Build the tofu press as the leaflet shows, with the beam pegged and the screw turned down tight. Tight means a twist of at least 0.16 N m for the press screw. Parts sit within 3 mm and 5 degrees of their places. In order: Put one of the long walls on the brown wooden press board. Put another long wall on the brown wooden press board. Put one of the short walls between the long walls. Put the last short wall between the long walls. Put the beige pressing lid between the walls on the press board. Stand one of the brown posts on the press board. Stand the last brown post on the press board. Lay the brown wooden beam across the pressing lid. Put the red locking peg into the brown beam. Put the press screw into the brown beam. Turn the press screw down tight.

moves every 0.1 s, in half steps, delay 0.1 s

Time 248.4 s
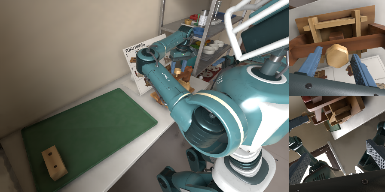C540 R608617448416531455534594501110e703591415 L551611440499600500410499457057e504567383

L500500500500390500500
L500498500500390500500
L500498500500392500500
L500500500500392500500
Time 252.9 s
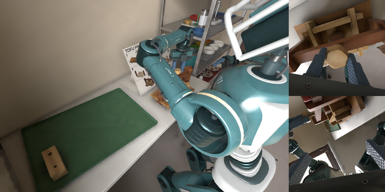C540 R608617448416531455534594501110e703591415 L550612441501600500600499509041e505558381

L501500498500610500500
L500500500500608500500
L502500501500608500500
L503500499500610500500
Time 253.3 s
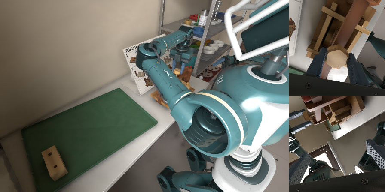C540 R608617448416531455534594501110e703591415 L550612441500600499576499435041e504561382

L500500500500610500500
L500500500500610500500
L500502500498608499500
L501502498500608500500
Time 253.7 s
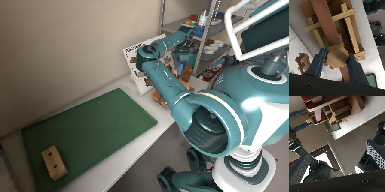C540 R608617448416531455534594501110e703591415 L551612441500600499505499400041e504564382

L501500498500608500500
L500500500500610500500
L500502500500608500500
L500502500500610500500
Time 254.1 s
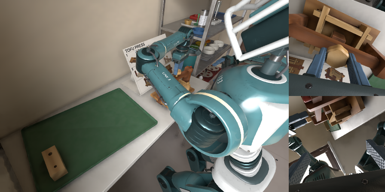C540 R608617448416531455534594501110e703591415 L551613440499600500425499434041e504566383

L500502500500610500500
L500502500500610500500
L500502500500610500500
L498502499500602500500
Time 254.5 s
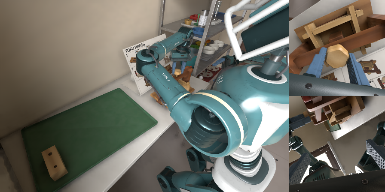C540 R608617448416531455534594501110e703591415 L551613440499600500400499499041e504568383

L500502500500564500500
hold
L500500500500504500500
hold
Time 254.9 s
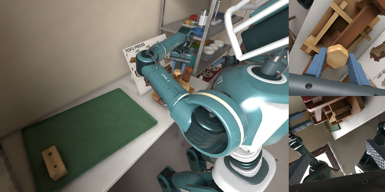C540 R608617448416531455534594501110e703591415 L551613440499600501407499537041e503568383

hold
L500500500500500500516
hold
hold
hold
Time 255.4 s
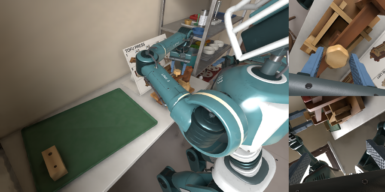C540 R608617448416531455534594501110e703591415 L551613440499600500407499537056e503568383

L500500500500492500500
L500500500500454500500
L500500500500414500500
L500500500500396500500
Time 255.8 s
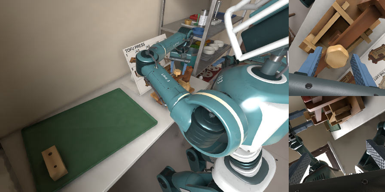C540 R608617448416531455534594501110e703591415 L551613440499600500403499524057e503568383

L500500500500394500500
L500500500500390500500
L500500500500392500500
L498500499500392500500e501486498
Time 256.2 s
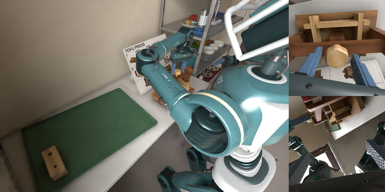C540 R608617448416531455534594501110e703591415 L551613440499600500414499448057e503567383

L497500501500392500500
L500498500500390500500
L502498501500392500500
L502500501502392501500
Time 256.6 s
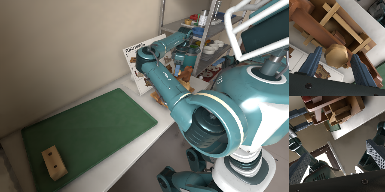C540 R608617448416531455534594501110e703591415 L551613441500600499478499402057e504565382

L500502500500392500500
L500500500500392500500
L500500500500390500500
L500500500500390500500
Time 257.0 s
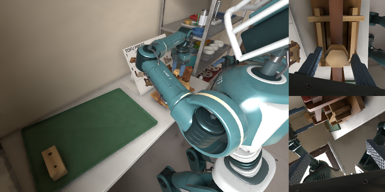C540 R608617448416531455534594501110e703591415 L551613441500600499555499417057e504563382

L500500500500390500500
L500500500500392500500
L500500500500392500500
L500500500500392500500
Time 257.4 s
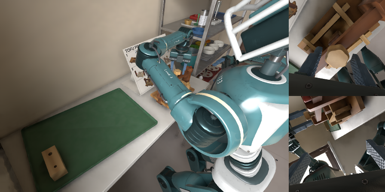C540 R608617448416531455534594501110e703591415 L550613441501600499598499482057e504561381

L500500500499390502500
L500500500499390502500
L498498499500392500500
L498498499500390500500e503476493
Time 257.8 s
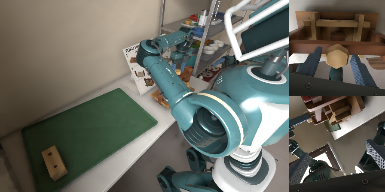C540 R608617448416531455534594501110e703591415 L550613441500600500575500567057e505557381

L498500499500392500500
L502500501500390500500
L500500500500400500500
L500500500500438500500
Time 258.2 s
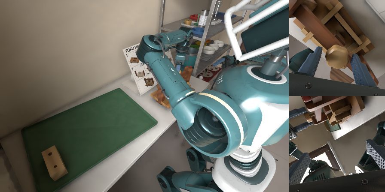C540 R608617448416531455534594501110e703591415 L550613440501600500513500599057e506553380

L500500500500476500500
hold
L500500500
L500500500500500500495
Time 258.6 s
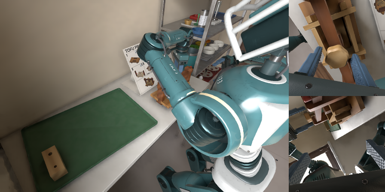C540 R608617448416531455534594501110e703591415 L550613440500600501485499599057e506552380

hold
L500500500500500500495
hold
L500500500500500500495
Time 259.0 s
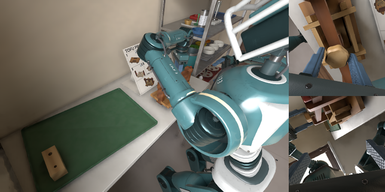C540 R608617448416531455534594501110e703591415 L550613440500600501485499599047e506552380

hold
L500500500500500500495
hold
L500500500500508500500
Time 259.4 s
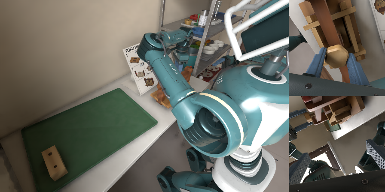C540 R608617448416531455534594501110e703591415 L550613440500600501485499599041e506552380

L500500500500546500500
L500500500500584500495
L500502500500604500500
L502502501500608500500
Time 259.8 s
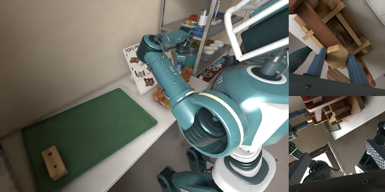C540 R608617448416531455534594501110e703591415 L550613440501600500527500596041e506554380

L502500501500608500500
L502500501500610500500
L502500501500610500500
L500502500500608500500
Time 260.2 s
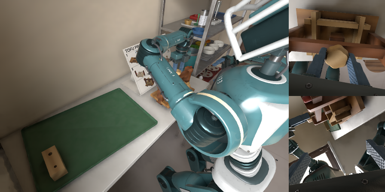C540 R608617448416531455534594501110e703591415 L550613441500600500588500547041e505557381

L502500501500610500500
L502500501498608499500
L502500501498608499500
L502500501501608498500
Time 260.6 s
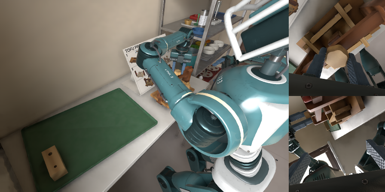C540 R608617448416531455534594501110e703591415 L551613441500600499592499460041e505561382

L501502498501610498500
L501502498500610500500
L500502500500610500500
L503500499500608500500
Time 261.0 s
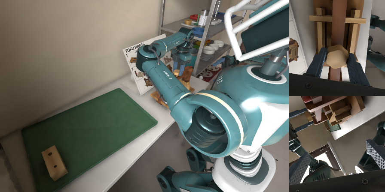C540 R608617448416531455534594501110e703591415 L551614441499600499534499406041e504564382

L501500498498608499500
L501500498498608499500
L501502498500608500500
L501502498500608500500
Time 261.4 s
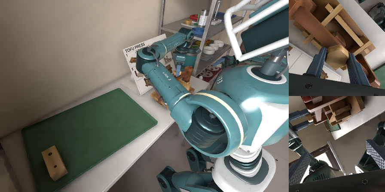C540 R608617448416531455534594501110e703591415 L552614441499600499466499406041e504566383

L498502499500610500500
L498500499498608499500
L499500497498610499500
L501500498500610500500
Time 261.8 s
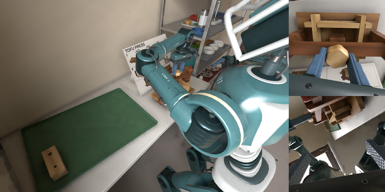C540 R608617448416531455534594501110e703591415 L551614440500600500405500469041e503568383

L500502500500610500500
L498502499500602500500
L498500499500564500500
L500500500499524502500
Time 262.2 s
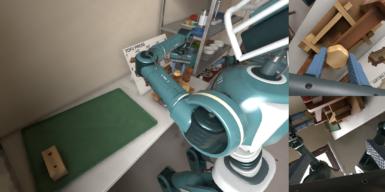C540 R608617448416531455534594501110e703591415 L551615440500600501406500533041e503569383

hold
hold
L501500498500500500516
hold
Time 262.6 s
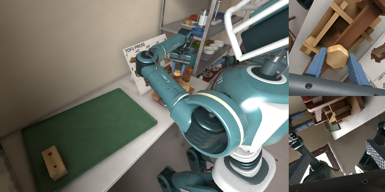C540 R608617448416531455534594501110e703591415 L551615440499600500407499537041e503569383

L500500500
hold
L500500500500492500500
L500500500500456500500
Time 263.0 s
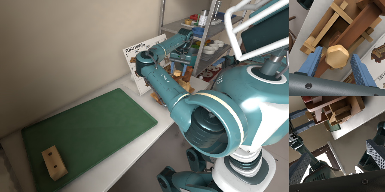C540 R608617448416531455534594501110e703591415 L551615440499600500407499536057e503569383

L500498500500416500500
L500500500500396500500
L500502500500392500500
L500500500500390500500
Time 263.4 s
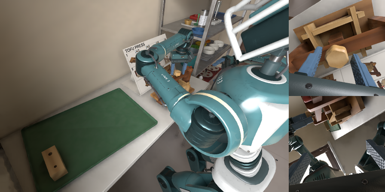C540 R608617448416531455534594501110e703591415 L551615440499600500403499476057e503568383

L500500500500392500500
L500500500500392500500
L499500502500390500500
L499500502500390500500e503484499
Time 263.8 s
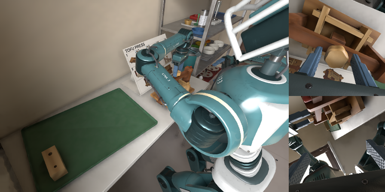C540 R608617448416531455534594501110e703591415 L551615440499600499450499414057e503567383

L500500500500390500500
L501498498500392500500
L500500500500392500500
L500500500500392500500
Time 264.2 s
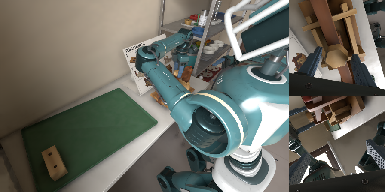C540 R608617448416531455534594501110e703591415 L551614440500600499528499404057e503564382

L500500500500392500500
L500500500500390500500
L500500500499390502500
L500498500499390502500
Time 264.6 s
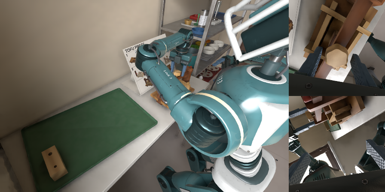C540 R608617448416531455534594501110e703591415 L551615441501600499588499453057e504562382

L500500500502390501500
L500500500502392501500
L500500500500392500500
L502500501500392500500
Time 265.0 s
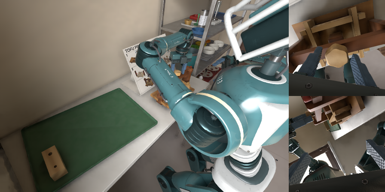C540 R608617448416531455534594501110e703591415 L550614440501600500595500531057e504560381

L500500500500390500500
L500500500500390500500
L499500502500392500500
L499500502500392500500
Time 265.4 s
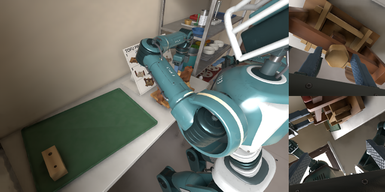C540 R608617448416531455534594501110e703591415 L550615440501600500543499590057e505557381

L497500501500398500500
L500500500500436500500
L500500500500476500500
hold
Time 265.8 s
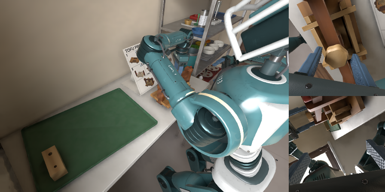C540 R608617448416531455534594501110e703591415 L550615440500600501486499599057e506554380

hold
L500500500500500500495
hold
L500500500500500500495
L500500500500500500495
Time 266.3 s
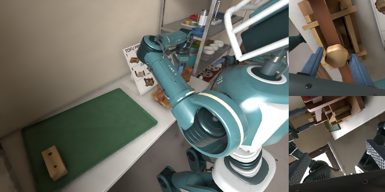C540 R608617448416531455534594501110e703591415 L550615440500600501485499599052e506554380

hold
L500500500500500500495
hold
L500500500500502500495
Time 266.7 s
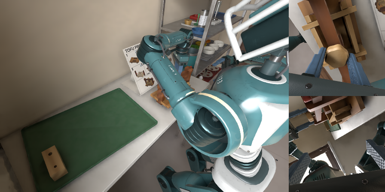C540 R608617448416531455534594501110e703591415 L550615440500600501485499599042e506554380

hold
L500500500500500500495
L500500500500506500500
L500500500500544500500
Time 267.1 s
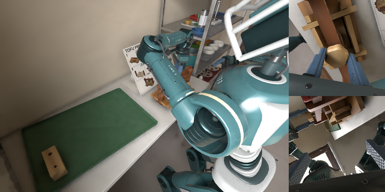C540 R608617448416531455534594501110e703591415 L550615440500600501486499599041e506554380

L500500500500586500500
L500500500500606500500
L500500500500608500500
L500502500500608500500
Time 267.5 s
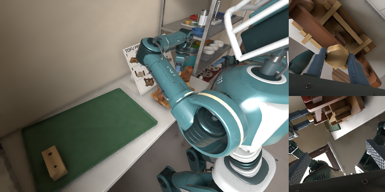C540 R608617448416531455534594501110e703591415 L550615440501600500537499593041e505557381

L502502501500610500500
L500500500500608500500
L500500500500608500500
L499500502500610500500
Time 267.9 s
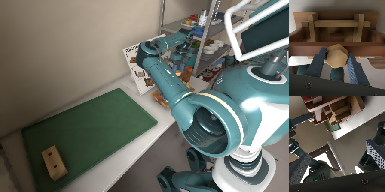C540 R608617448416531455534594501110e703591415 L550615441501600500592499539041e504560381

L500500500500608500500
L502500501500610500500
L502502501500608500500
L500500500500610500500
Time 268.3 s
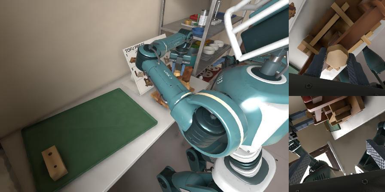C540 R608617448416531455534594501110e703591415 L551615441500600499587499451041e504564382

L500500500500608500500
L500500500500610500500
L500500500500610500500
L500500500500610500500
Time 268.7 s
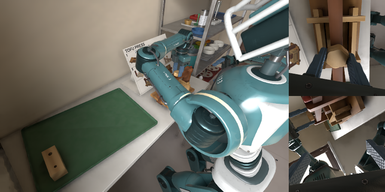C540 R608617448416531455534594501110e703591415 L551615441500600499535499406041e504565382

L500502500498610499500
L500502500498610499500
L500500500500610500500
L498502499500610500500
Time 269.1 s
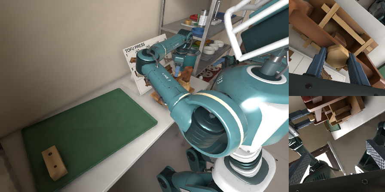C540 R608617448416531455534594501110e703591415 L551616441499600499457499410041e504567383

L499502497500608500500
L498502499500610500500
L500500500500608500500
L500500500500608500500
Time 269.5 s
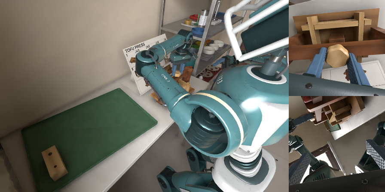C540 R608617448416531455534594501110e703591415 L551616440499600500405499469041e503569383

L501500498500602500500
L501500498500564500500
L500500500500524500500
hold
